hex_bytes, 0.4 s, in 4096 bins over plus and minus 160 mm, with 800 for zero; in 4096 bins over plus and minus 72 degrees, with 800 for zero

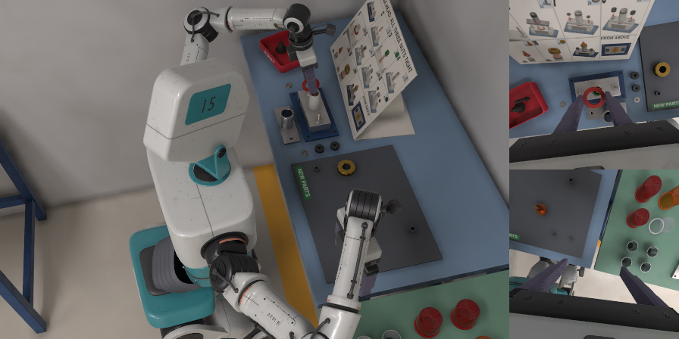R 173 1253 630, 0 100 0, 32 0 -95, 128. L 112 1292 1267, 17 98 4, 20 0 -98, 53. Base. Camera 1425, -4 81 59, 100 4 0

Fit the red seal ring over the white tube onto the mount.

80080080080080080000082D85F8D280381D800A3C800800800
